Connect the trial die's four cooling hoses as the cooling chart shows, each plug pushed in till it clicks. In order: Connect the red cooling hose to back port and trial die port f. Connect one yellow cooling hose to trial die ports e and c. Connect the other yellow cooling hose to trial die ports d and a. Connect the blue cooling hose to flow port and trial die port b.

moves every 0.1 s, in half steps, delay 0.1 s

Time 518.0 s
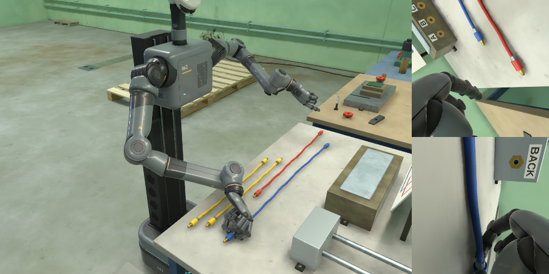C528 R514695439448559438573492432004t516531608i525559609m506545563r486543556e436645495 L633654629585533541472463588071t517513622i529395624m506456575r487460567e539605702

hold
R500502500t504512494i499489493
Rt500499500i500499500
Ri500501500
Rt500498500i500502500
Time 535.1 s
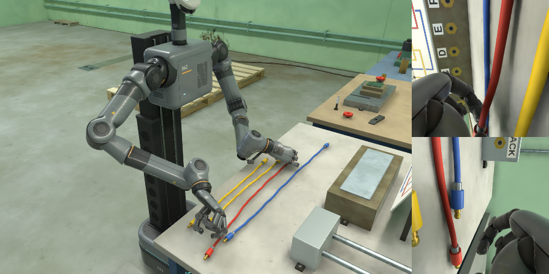C528 R494684430464557426587492452015t517524607i526568609m506544575r487540566e408625491 L591691546561558554430507571005t517470608i525442609m506455563r486457556e536661626

R499500502i500501500
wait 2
R505498494
R508496486501500498500
R512496482
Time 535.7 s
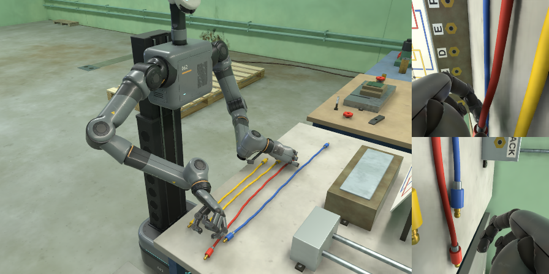C528 R494683429464557426587492452016t517524607i526569609m506544575r487540567e408625490 L591691546561558554430507571005t517470608i525442609m506455563r486457556e536661626

R512498482
R511498483
R510498485501500498500
R506498492
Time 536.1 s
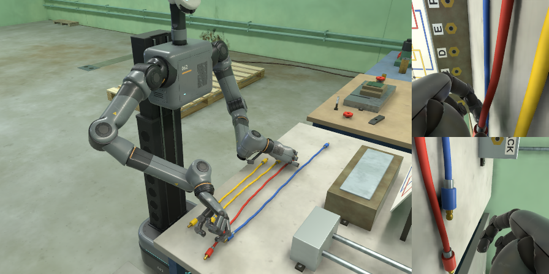C528 R497683425465558427587492452016t517524607i526569609m506544575r487540567e411626489 L591691546561558554430507571004t517470608i525442609m506455563r486457556e536661626

R502498497
hold
hold
R498510499
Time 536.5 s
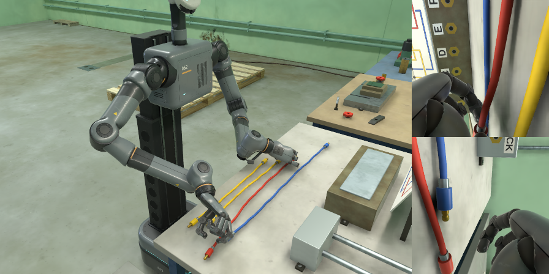C528 R497683424465559427587492452016t517524607i526569609m506544575r487540567e411626489 L591691546561558554430507571004t517470608i525442609m506455563r486457556e536661626

R497522500
R497534500500500503500
R500540500
R501536498
